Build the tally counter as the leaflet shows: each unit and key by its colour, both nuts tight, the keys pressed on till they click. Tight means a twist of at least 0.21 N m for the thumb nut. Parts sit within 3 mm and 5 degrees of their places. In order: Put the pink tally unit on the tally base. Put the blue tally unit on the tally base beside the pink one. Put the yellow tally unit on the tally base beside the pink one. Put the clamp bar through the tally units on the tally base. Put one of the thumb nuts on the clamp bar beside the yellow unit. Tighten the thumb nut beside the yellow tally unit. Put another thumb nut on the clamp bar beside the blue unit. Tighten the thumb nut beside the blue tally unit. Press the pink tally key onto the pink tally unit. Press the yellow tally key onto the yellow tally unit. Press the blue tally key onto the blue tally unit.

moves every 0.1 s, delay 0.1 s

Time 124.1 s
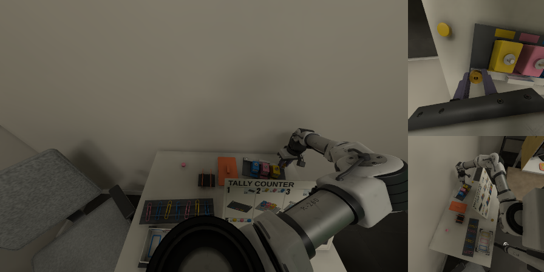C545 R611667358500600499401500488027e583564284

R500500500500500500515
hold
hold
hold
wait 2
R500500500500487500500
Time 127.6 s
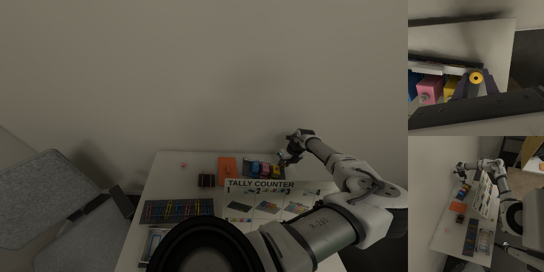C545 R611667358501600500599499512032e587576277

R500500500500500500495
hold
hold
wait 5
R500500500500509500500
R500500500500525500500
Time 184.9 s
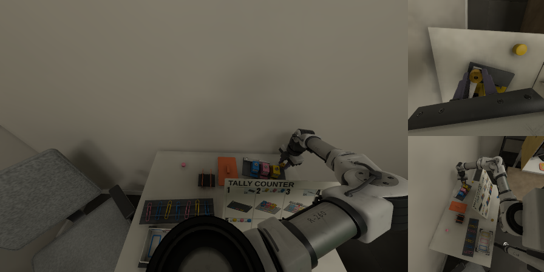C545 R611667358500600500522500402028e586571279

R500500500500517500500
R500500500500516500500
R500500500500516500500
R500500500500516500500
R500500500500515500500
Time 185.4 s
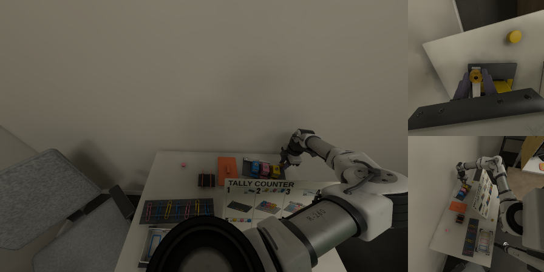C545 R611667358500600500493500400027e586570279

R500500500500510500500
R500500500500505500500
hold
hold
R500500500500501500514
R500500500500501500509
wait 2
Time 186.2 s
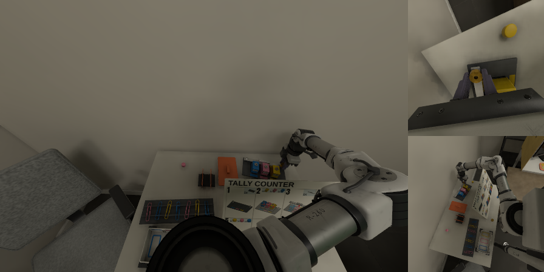C545 R611667358500600500482500402027e586570280

hold
hold
hold
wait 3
R500491500
R500481500
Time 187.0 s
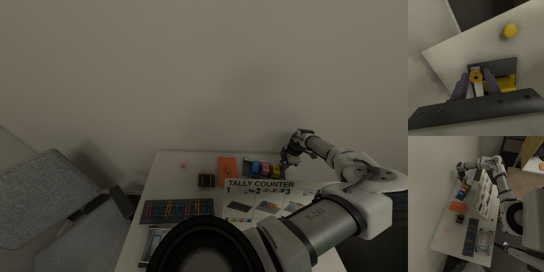C545 R611667358500600500481500402036e586570280

R500468499500499500500
R498461498500497500508
R492463497500491500500
R485472496500485500500
R481483495500481500500
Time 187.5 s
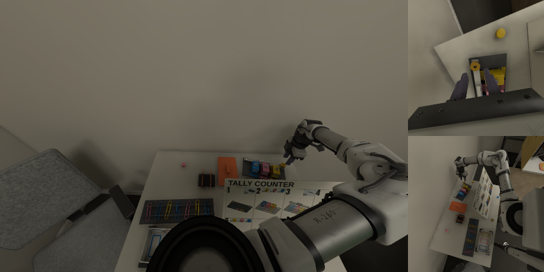C545 R610652357501600500487500401036e585560276

R480489494500480501500
R480493494499480501500
R480493494499480500500
R480493494500480500500
R480493494500480500500
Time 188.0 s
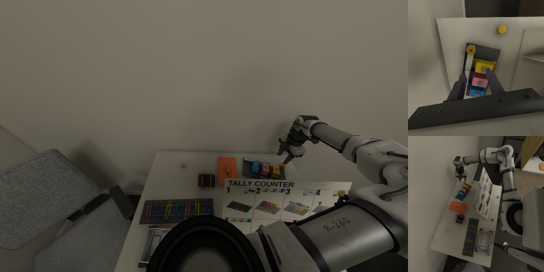C545 R598645354501600500525500403044e585553270

R480494494500480500500e502498490
R480494494500480500500e505506488
R480493494500480501500e504505488
R480493494500480501500e502502492
R480493495499480500500
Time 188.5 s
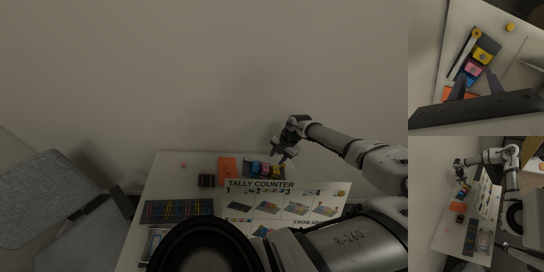C545 R589642351501600501555500417044e586553265

R479494494499480500500
R479493495500480500500
R480493494500480501500e502503492
R480493494500480501500e505511490
R479494493500481500500e504509492
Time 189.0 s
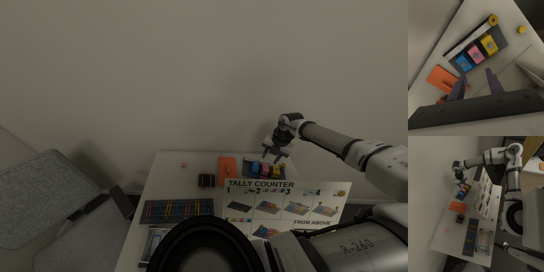C545 R578638348500600500581500442044e586552262

R476494494500481500500e501501496
R472494494500480500500
R468494494499480500500
R465494493499480500500
R462494494500480500500
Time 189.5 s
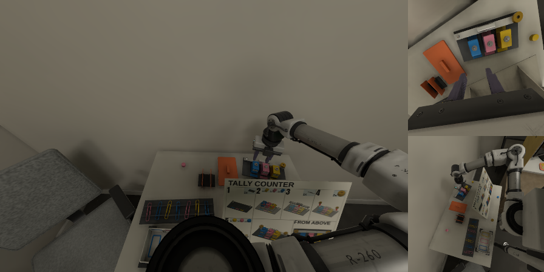C545 R565635344500600500597500474044e587553260

R461494494500480500500
R461495494500480501500
R462495494500480501500e501508509
R462495494500480500500e503516511
R462495495500480500500e501512514
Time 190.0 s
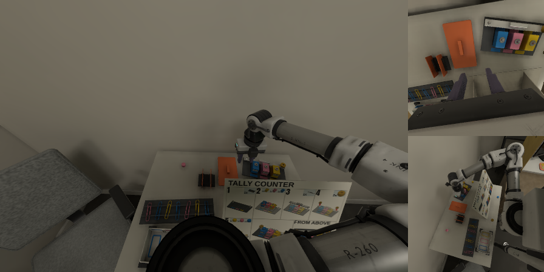C545 R545632341500600500599500510044e586552263

R462495495499480500500
R462494494499480500500
R461494494500480501500
R462495494500480501500
R462495494500480500500
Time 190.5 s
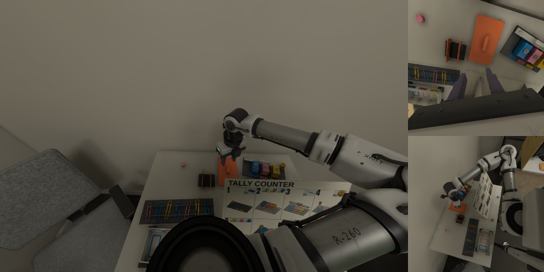C545 R525629338501600500589499545044e585554272

R461495493500480500500
R461494493500480500500
R462494493500481501500
R466495494500483501500
R471497495499485500500
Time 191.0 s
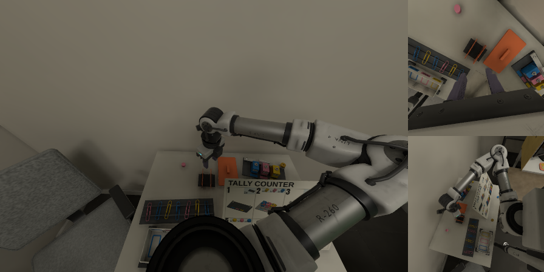C545 R505626334500600501568499574044e579552285

R477497496499488500500
R484497497500491500500
R492499498
R497500499
hold
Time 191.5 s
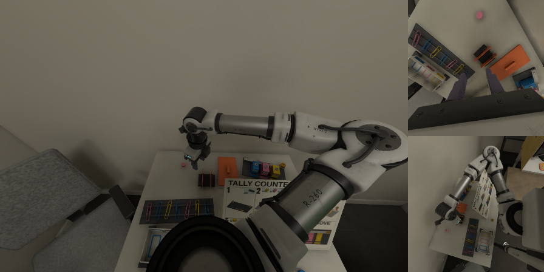C545 R495625332501600500552499585044e575552293

hold
hold
B494500500
B483500500
B470500500
B459500500
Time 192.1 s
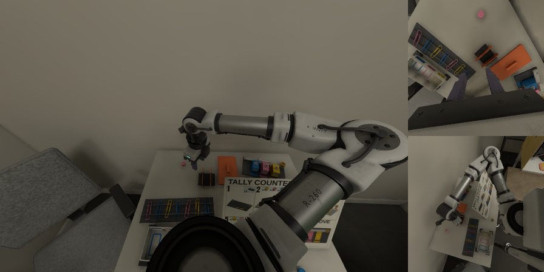C545 R495625331500600500552500585044e575552291

B449500500
B441500500
B435500500
B432500500
B432500500
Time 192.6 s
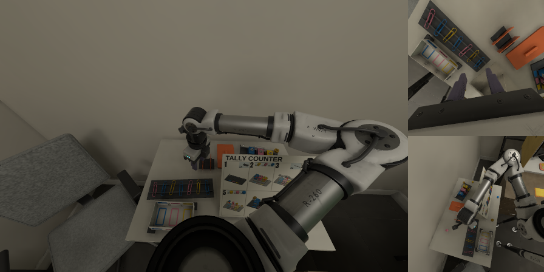C545 R495624327500600500553500585044e575551287

B434500501
B438500501
B444500500
B452500500
B463500500
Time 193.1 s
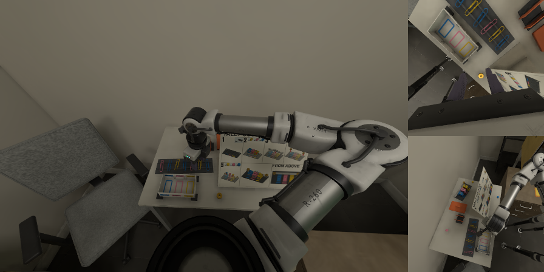C545 R493625327500600500553499585044e573552287

B474500500
B487500500
hold
hold
hold
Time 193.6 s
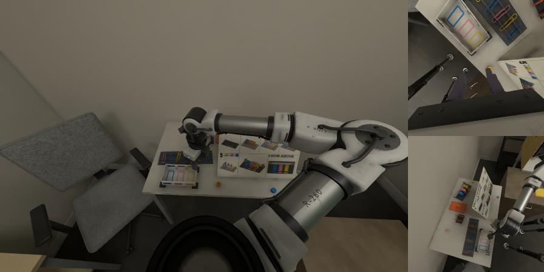C545 R495623331500600500552499585044e575550292

hold
hold
hold
hold
R502503500500497500500
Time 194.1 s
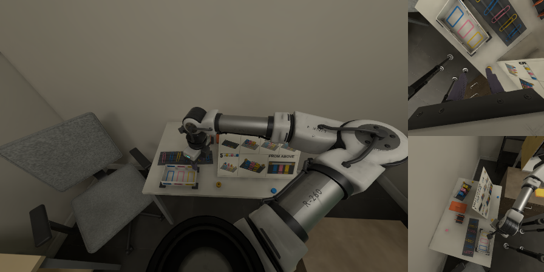C545 R494624330500600500553500585044e573551291

R505507500500493500500
R509512500500489500500
R511515500500486500500
R512517499500483500500
R512518500500482500500
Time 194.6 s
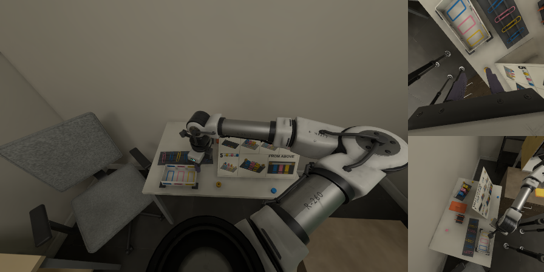C545 R497628330500600500540500592044e576554289

R513519500500482500500
R514519500500482500500
R514519500500482500500
R513518500500483500500
R513518500500483500500
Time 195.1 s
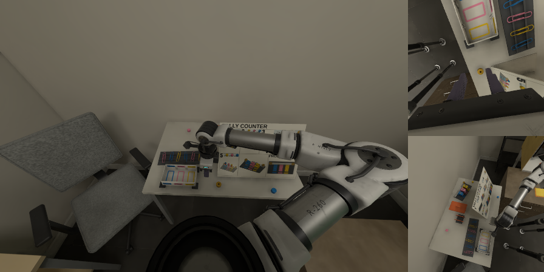C545 R503638330500600500508500600044e580561285

R513518500500482500500
R513519500500482500500
R512519500500482500500
R513519499500482500500
R513518499500482500500
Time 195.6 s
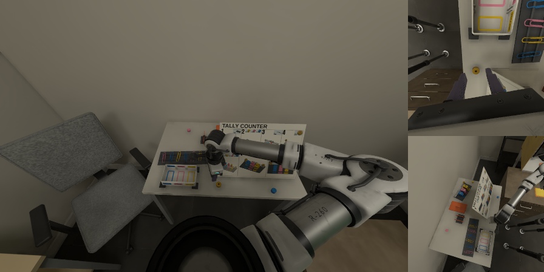C545 R510648330500600500476500597044e582566281

R513518499500482500500
R513518500500483500500
R512517500500485500500
R510514500500487500500
R507511500501489500500
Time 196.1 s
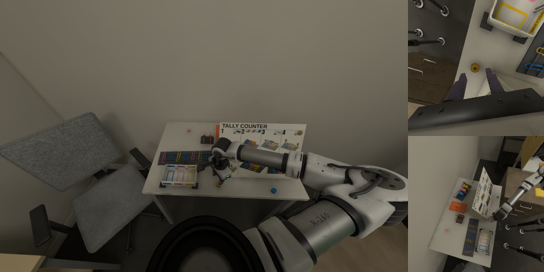C545 R517657330500600500448500585044e584570277

R505508500500492500500
R503504500
hold
hold
hold
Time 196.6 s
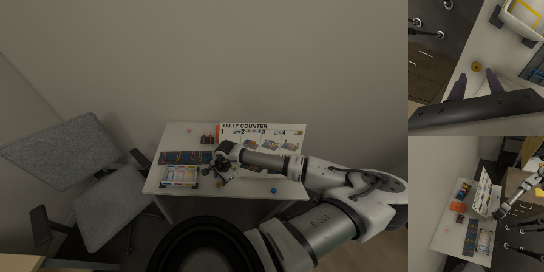C545 R519661330500600500438500579044e585571276

R500504500501498500500
R500509500501496500500
R499515499500494500500
R499518499500492500500
R499519500500492500500
R500517500500493500500
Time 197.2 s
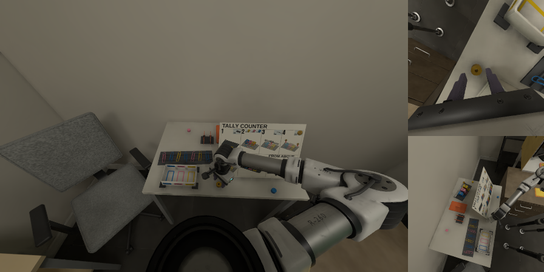C545 R519666330500600500432500573044e585574277

R500513500500494500500
R500509500500496499500e500507502
R500505500
R500502500500499500500
hold
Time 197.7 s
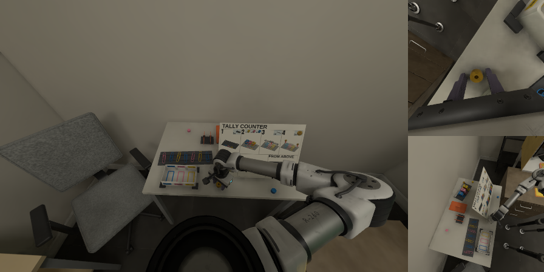C545 R519673330500600500426500567044e584578279

R500500500500500500460
R500500500500500500460
R500500500500500500460
hold
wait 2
R500500500500500500467
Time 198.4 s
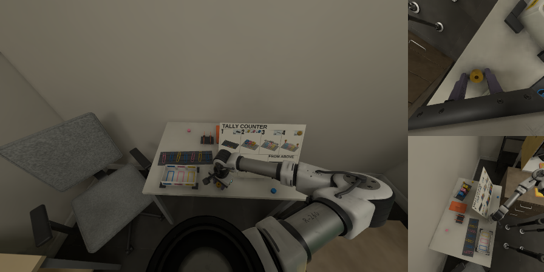C545 R519673330500600500425500567033e584578279

hold
hold
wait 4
R500492500
R500482500
R500472500
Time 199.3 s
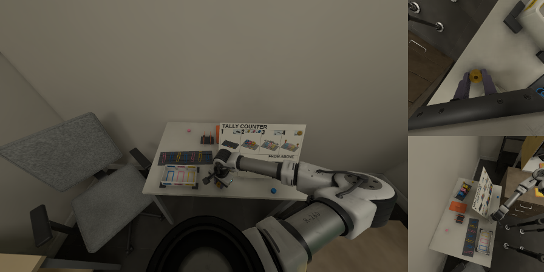C545 R519671330500600500425500566027e584577279

R499465500
R494460503
R489459506
R482462509
R477465511
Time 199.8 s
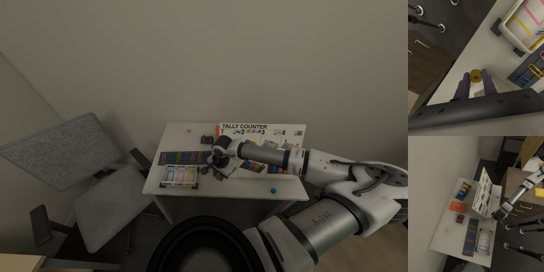C545 R516652331500600500425500567027e584566278

R474467512
R474468512
R473468513
R474468513
R476471512
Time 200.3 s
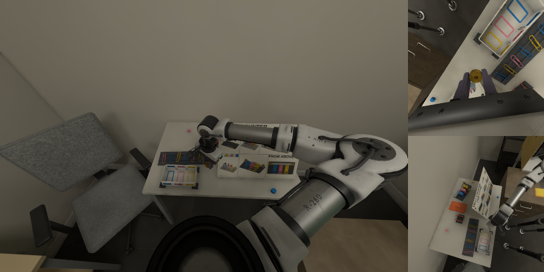C545 R501633338500600500425500567027e576556290

R479475510
R484481508
R489486506
R495493503
R498497501
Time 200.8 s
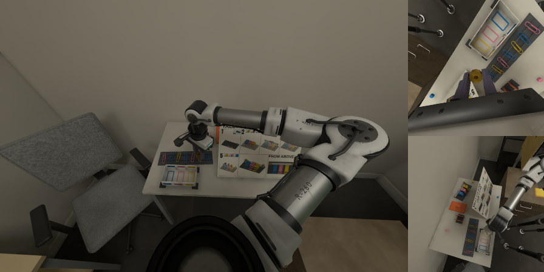C545 R494624342500600500425500567027e571552296

hold
hold
B501500500
B506500500
B516499500
B529499500
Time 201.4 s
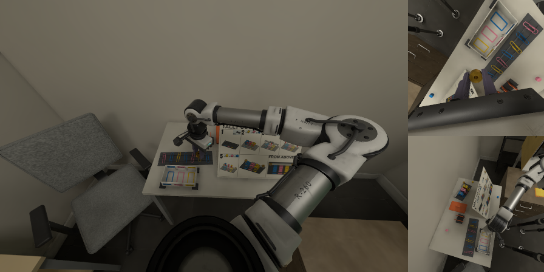C545 R494624343500600500425500566027e570552297

B540499500
B550498500
B558498500
B564497499
B567497499
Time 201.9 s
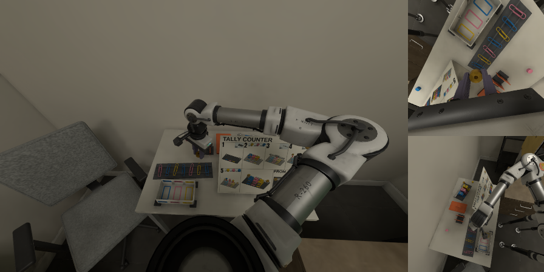C545 R492624346500600500425500566027e569552298

B569497500
B568498500
R500500500 B566498500
B561498500
B554498500
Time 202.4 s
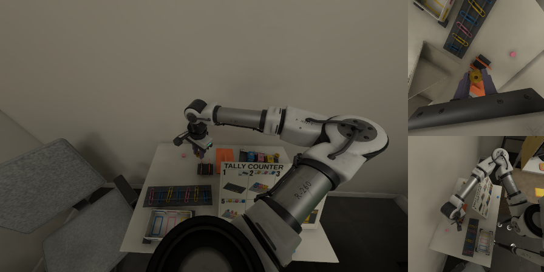C545 R494625347500600500425500566027e571553299

B545498500
B535498500
B524499500
B511500499
hold
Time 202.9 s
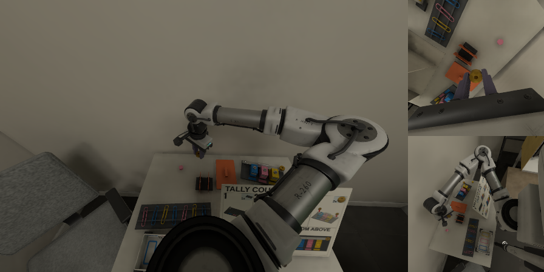C545 R495624342500600500425500567027e572552295

hold
hold
hold
hold
hold
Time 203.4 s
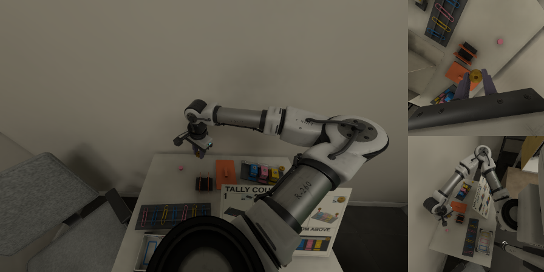C545 R495624342500600500425500567027e572552296

hold
R501500501
R504502503500498500500
R509505507500495500500e501500498
R514508512500493500500e502498496
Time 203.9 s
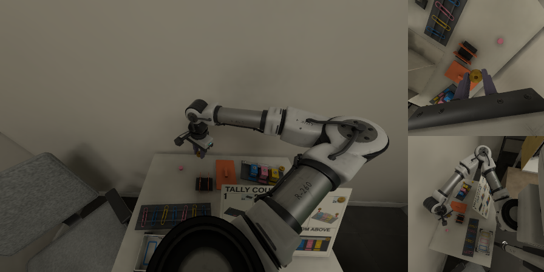C545 R496625342500600500424500565027e572553296

R520511516500491500500e504499494
R527514519500488500500e504499493
R534517521500486500500e506499491
R540519522500484500500e506499490
R545521521501483500500e507501489
